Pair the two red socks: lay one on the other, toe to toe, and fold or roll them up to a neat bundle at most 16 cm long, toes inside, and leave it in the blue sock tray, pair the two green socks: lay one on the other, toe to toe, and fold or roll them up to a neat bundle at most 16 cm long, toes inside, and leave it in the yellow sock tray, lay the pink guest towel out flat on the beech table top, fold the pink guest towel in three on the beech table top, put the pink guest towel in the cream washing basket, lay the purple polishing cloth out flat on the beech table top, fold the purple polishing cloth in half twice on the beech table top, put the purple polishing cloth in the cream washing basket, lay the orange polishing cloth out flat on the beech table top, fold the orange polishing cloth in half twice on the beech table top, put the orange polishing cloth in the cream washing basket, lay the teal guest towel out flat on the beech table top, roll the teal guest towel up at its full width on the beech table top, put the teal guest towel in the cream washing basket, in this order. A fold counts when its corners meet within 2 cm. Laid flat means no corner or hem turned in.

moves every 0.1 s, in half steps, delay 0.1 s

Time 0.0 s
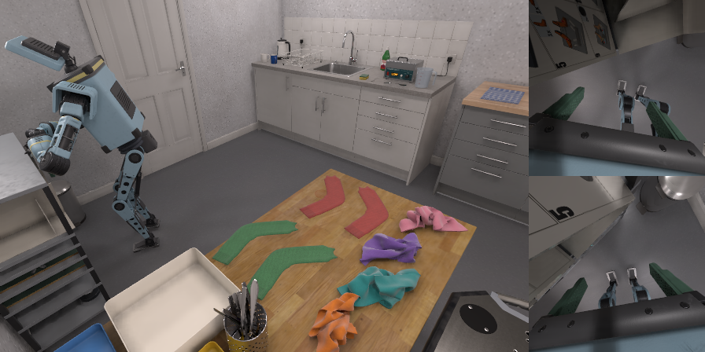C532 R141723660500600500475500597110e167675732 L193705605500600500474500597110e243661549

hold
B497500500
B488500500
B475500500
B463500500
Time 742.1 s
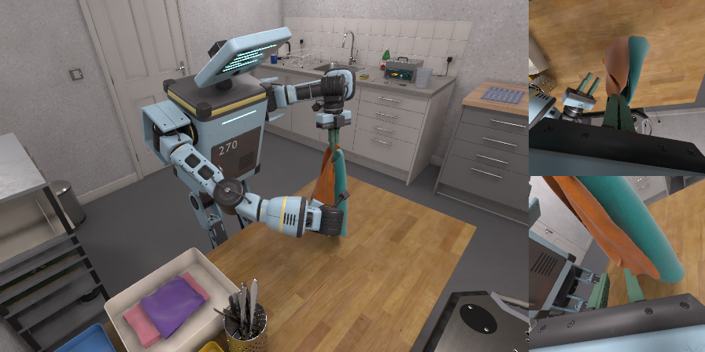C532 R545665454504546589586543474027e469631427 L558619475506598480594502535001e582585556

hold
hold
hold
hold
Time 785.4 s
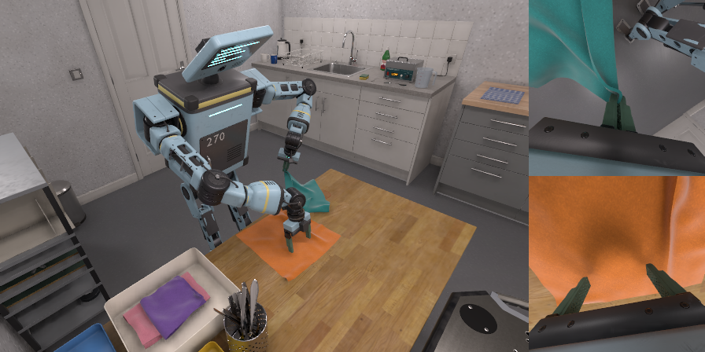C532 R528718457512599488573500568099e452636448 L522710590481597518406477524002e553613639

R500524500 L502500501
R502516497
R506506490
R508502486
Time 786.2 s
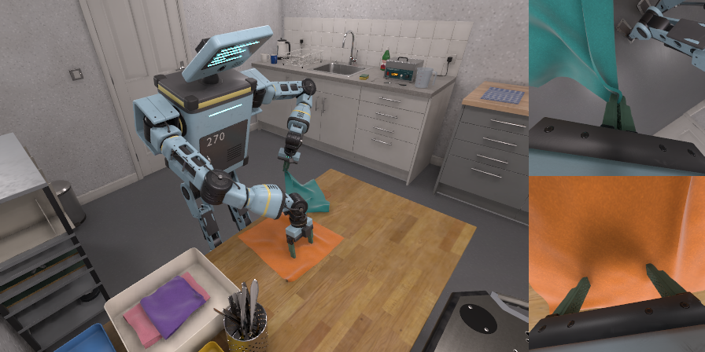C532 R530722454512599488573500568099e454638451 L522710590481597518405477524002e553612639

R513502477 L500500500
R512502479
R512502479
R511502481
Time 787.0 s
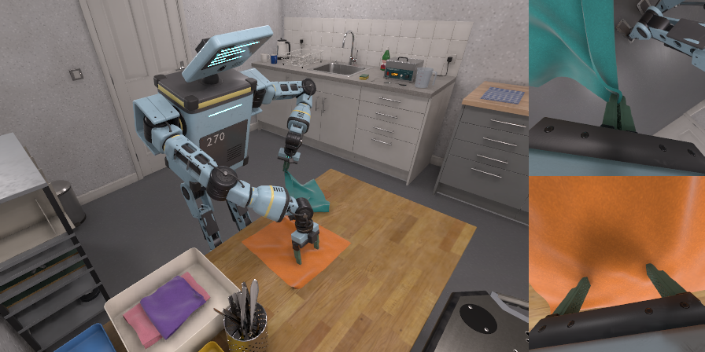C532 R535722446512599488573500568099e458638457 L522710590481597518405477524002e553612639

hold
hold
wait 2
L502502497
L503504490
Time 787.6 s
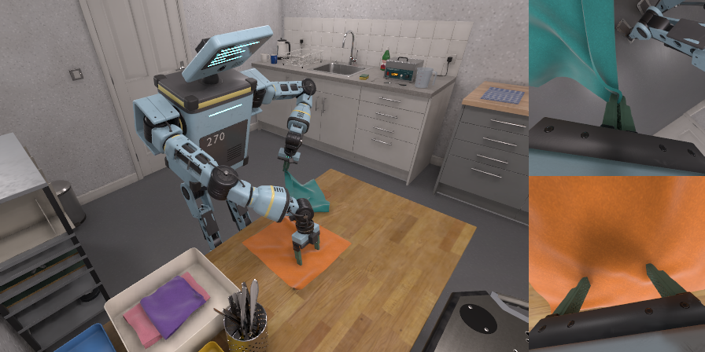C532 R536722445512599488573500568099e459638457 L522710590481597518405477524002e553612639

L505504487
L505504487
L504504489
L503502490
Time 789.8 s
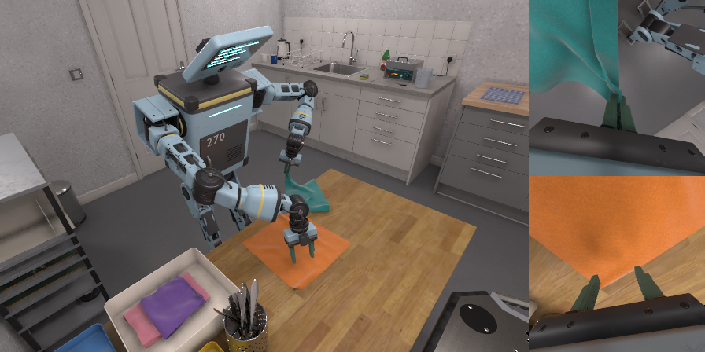C532 R527707428510597480596496527061e449630441 L524711586481597518405477524002e555614636

R481504466499522497500
R483506469499522497495
R485506473498522499500
R490506478498520499500
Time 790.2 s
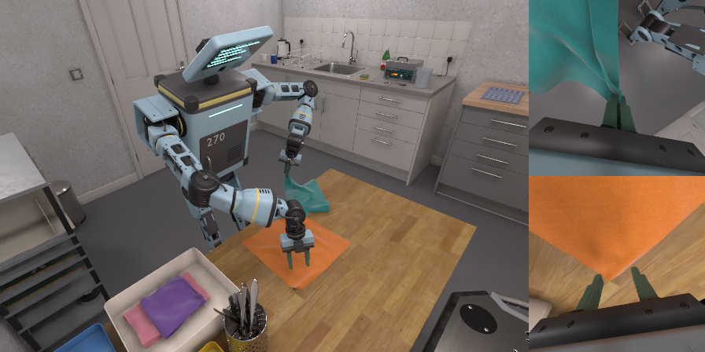C532 R523708421508597478599494511050e446630439 L524711586481597518405477524002e555614636

R495504488500512500500
R498502496500504500500
R500500500
hold
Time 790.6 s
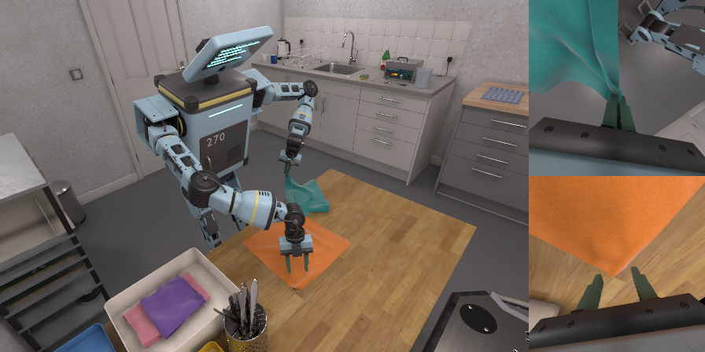C532 R522709418506597477600494501050e446631439 L524711586481597518405477524002e555614636

R500500500501502498490e501494498
R498504499503514495500
R498508496503524490488
R497514498506530490500
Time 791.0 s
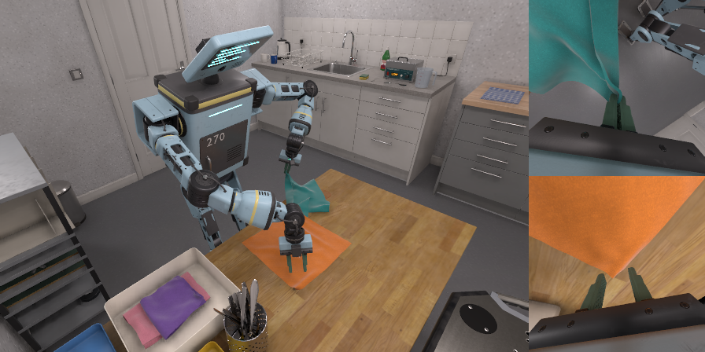C532 R522709418507597477600492497040e446630439 L524711586482597518405477524002e555614636

R496516495506532490490
R496518495504532489500
R496516495504530489491
R498516496506530490500
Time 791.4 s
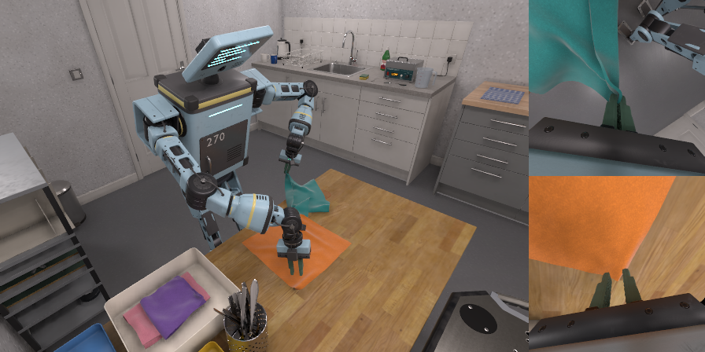C532 R521712417510597479595484474021e444633439 L524711586481597518405477524002e555614636

R499514495506532490494
R499512497504532489500
R498512496503528490500
R498514496504518493500
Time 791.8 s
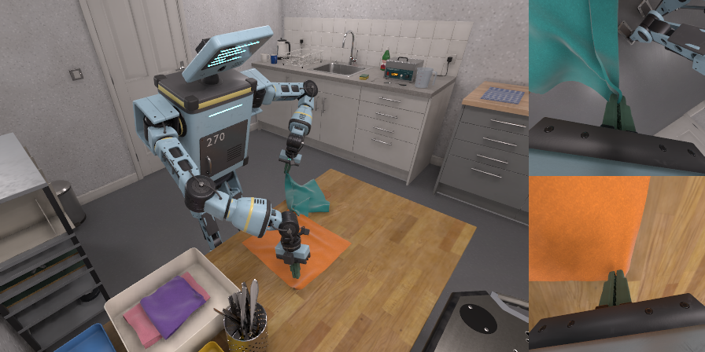C532 R520715416513597480585479452002e442636439 L524711586481597518405477524002e555614636

R499516497
R500518500
R499518502
R499516502
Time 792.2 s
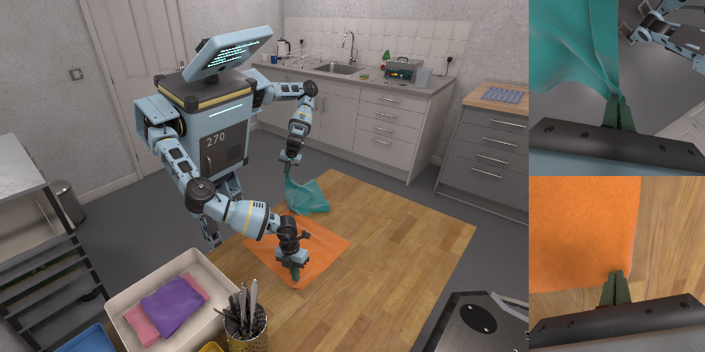C532 R520718416514597480580477445002e442638440 L524711586481597518405477524002e555614636

R499516502
R500510504
R496504507
R494502510
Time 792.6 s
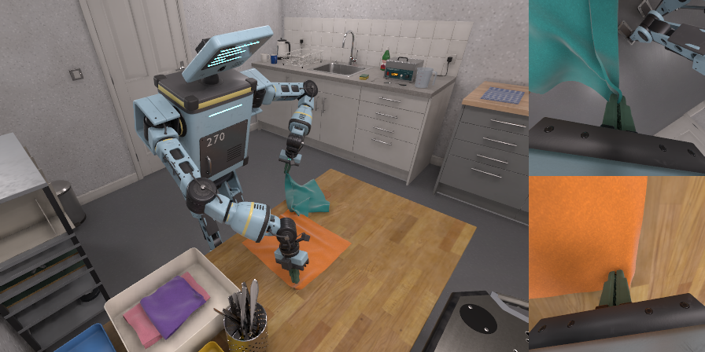C532 R520721416515597480580477445002e442639441 L524711586481597518405477524002e555614636

R492502509
R493502508e495496493
R493502508
R495502509
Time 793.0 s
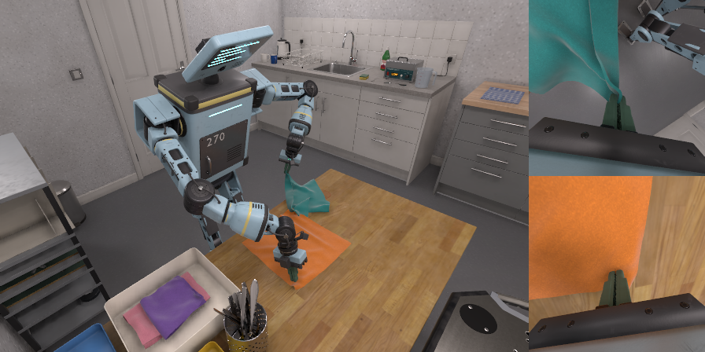C532 R519721418515597480580477445002e441639440 L524711586481597518405477524002e555614636

R494502510
R492502509
R493502508
R493502508
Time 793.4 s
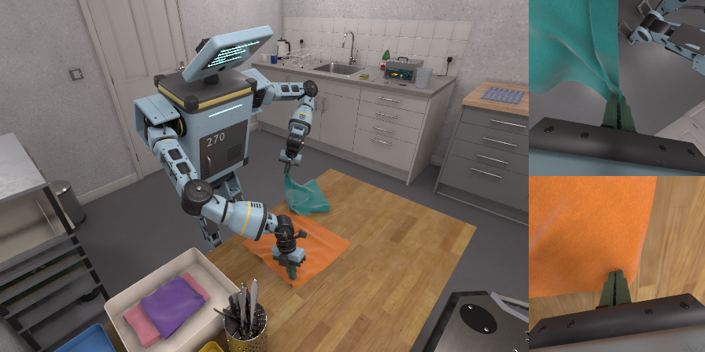C532 R517721420515597480580477445002e439639439 L524711586481597518405477524002e555614636

R495502509
R494502510
R494502510
hold
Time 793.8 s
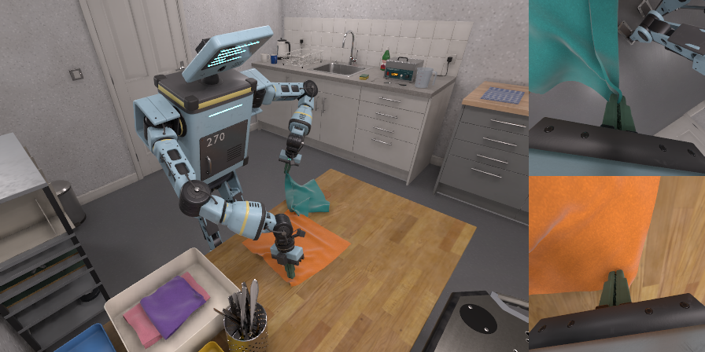C532 R516721421515597480580477445002e437639438 L524711586481597518405477524002e555614636

hold
hold
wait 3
R500494500500500500495
R499484497
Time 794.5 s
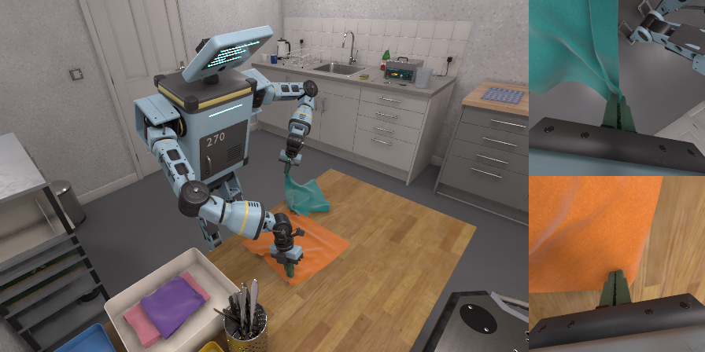C532 R516721423515597480580477445002e437639437 L524711586481597518405477524002e555614636

R503476483
R504478472
R506488466
R505498468
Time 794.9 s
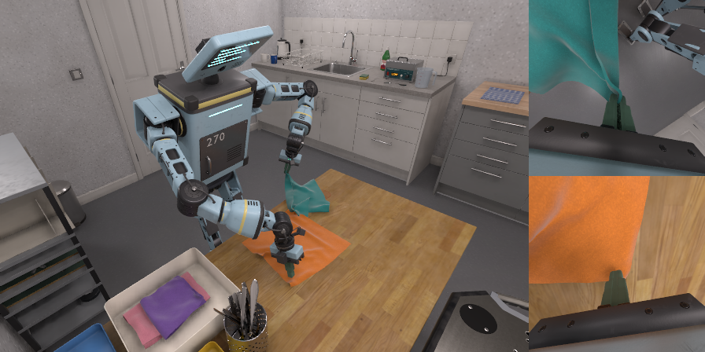C532 R516717419515597480580477445000e437637436 L524711586482597518405477524002e555614636

R503508479502500501500
R499516490
R497518501501500503500
R497516505
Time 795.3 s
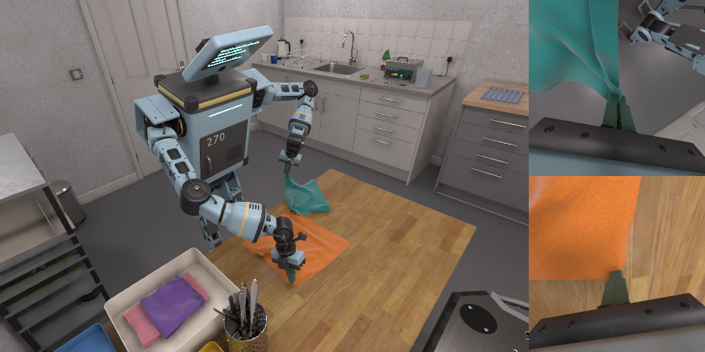C532 R516719415514597481580478445000e438637437 L524711586481597518405477524002e555614636

R499512506
R498510503
R499506502
hold
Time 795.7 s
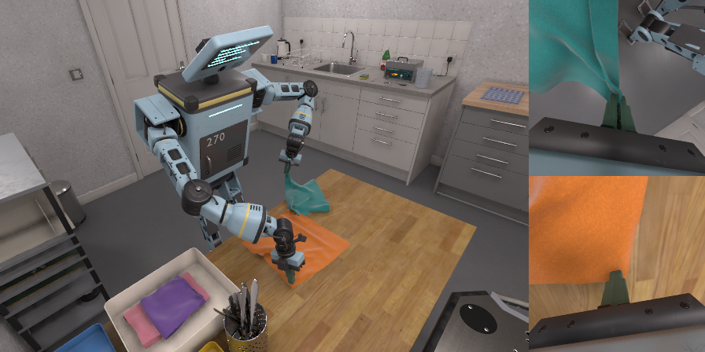C532 R516721416513597481581478445000e439639439 L524711586481597518405477524002e555614636

hold
R502502497
R507502492
R511502488
R515502486
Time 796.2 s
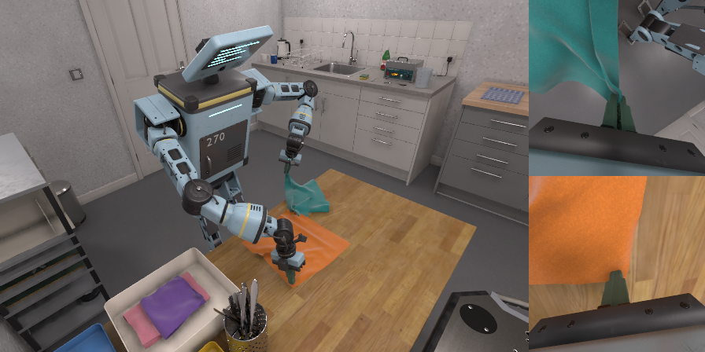C532 R516721415513597481581478445000e440639439 L524711586481597518405477524002e555614636

R515502486
R512500486
R510502490
R509502492
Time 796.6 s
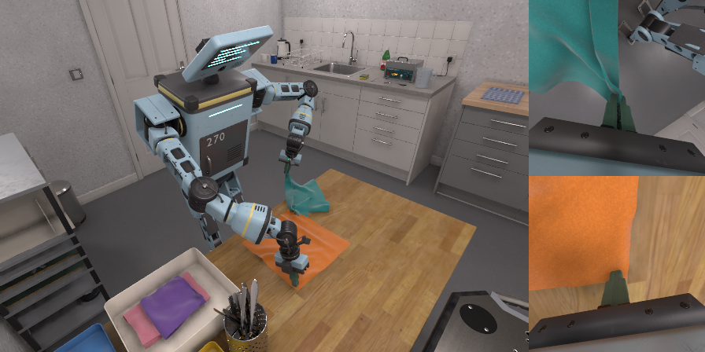C532 R519721413513597481581479445000e444639443 L524711586481597518405477524002e555614636

R506498494
R502492497
R500482500
R499472506
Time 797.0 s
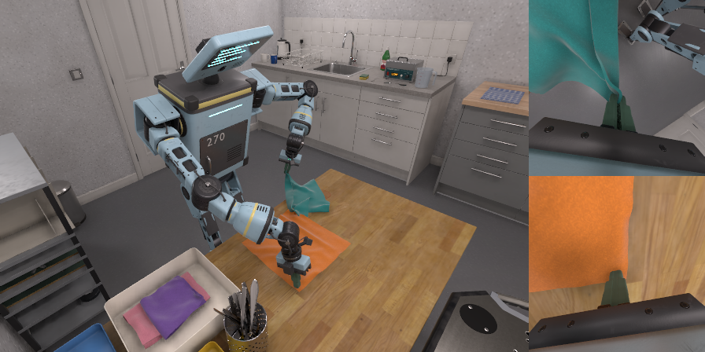C532 R521721411513597481581479445000e446638444 L524711586481597518405477524002e555614636

R492462518e472478465
R486456531
R482454547
R480460558
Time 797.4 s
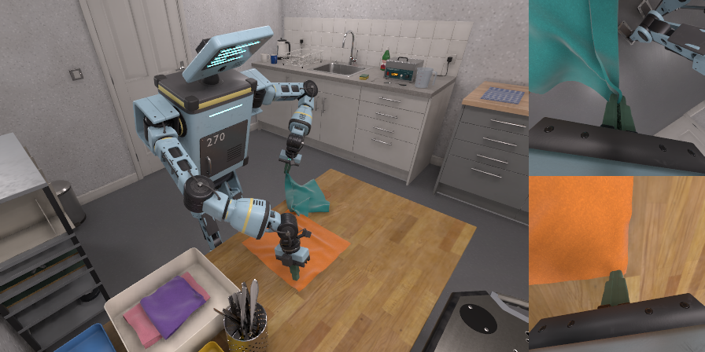C532 R520714414513597481581478445000e441634437 L524711586481597518405477524002e555614636

R486476540
R494494515
hold
hold
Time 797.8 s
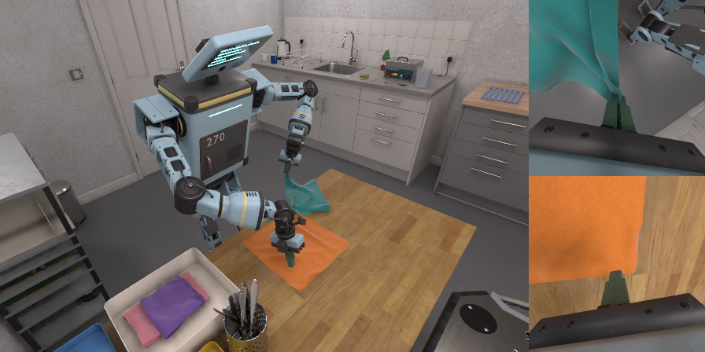C532 R516707423513597481580478445000e436632433 L524711586481597518405477524002e555614636

hold
hold
R501496514503502499500
R500492528507506500500
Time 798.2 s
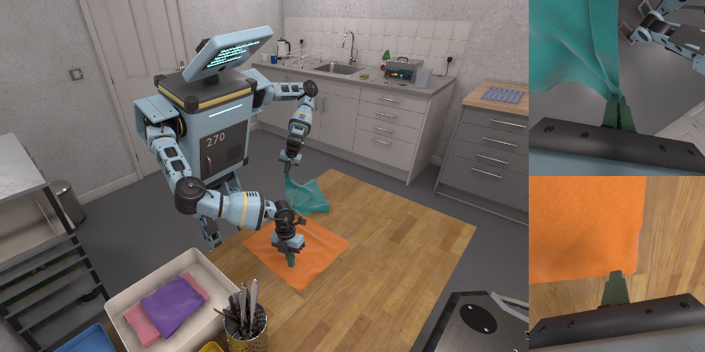C532 R516707423513597481581478445000e436632433 L524711586481597518405477524002e555614636

R498490536507508500500
R498490540507508500500
R499490546507506500500
R499492550509506501500
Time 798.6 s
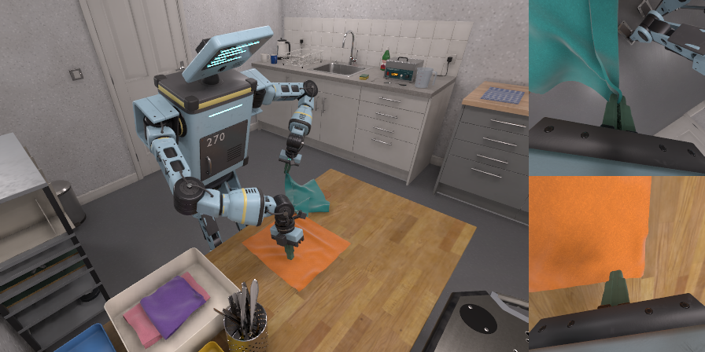C532 R516705431513598486577481439000e435633433 L524711586481597518405477524002e555614636

R498492555509508501500
R498492559507508500500
R499492562508508498500
R499494562507506500500e504502505
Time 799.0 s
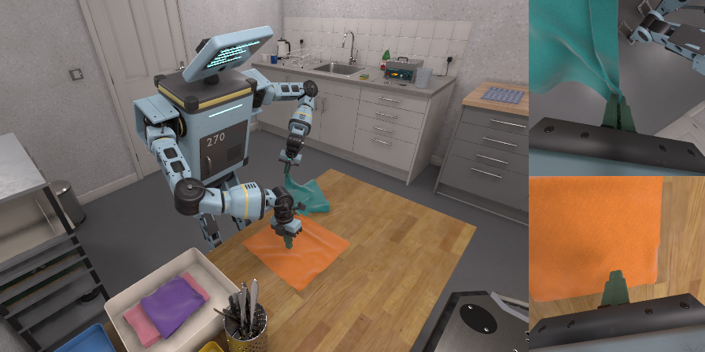C532 R516703443513599491574484434000e435634433 L524711586481597518405477524002e555614636

R500494564507506500500
R503496566507508500500
R502500568509508501500
R500500567509508501500
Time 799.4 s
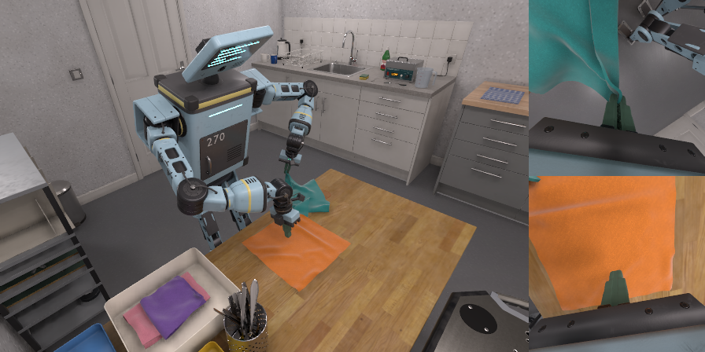C532 R516702455513599495570487430000e437635435 L524711586481597518405477524002e555614636

R501498565507506500500
R502500564507506500500 L499500497
R502502564507508500500 L500498493498498499500
R500502560507508500500 L498498487
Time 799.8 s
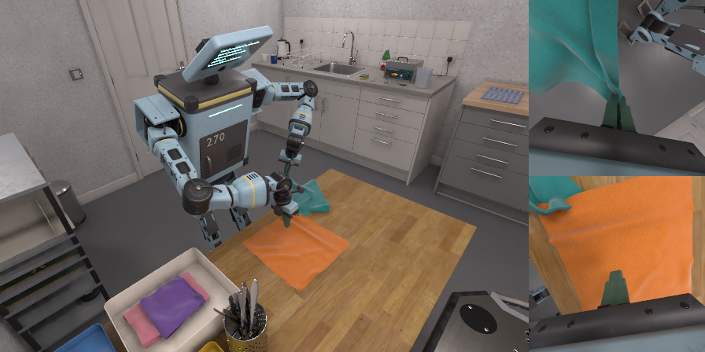C532 R516702471513599500566492425000e440638439 L524711586482597518405478523002e555614636

R502502557508506498500 L498498480498500496500
R504504553507506500500e513508517 L498498476
R506506550507508500500 L498498471497500498500
R506504545507508500500 L499498469497498498500
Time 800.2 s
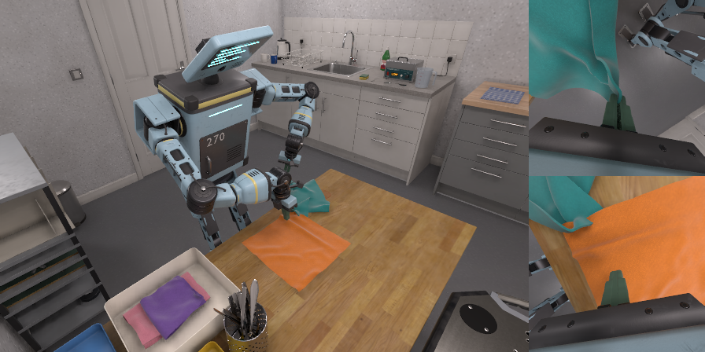C532 R517703483514599505562495422000e442641442 L523711582483597517405480524002e556615633

R504508537509508501500 L500500468
R505506531507506500500 L500500468498500496500
R503504518505504499500 L503500467
L503500467497500498500e514504469
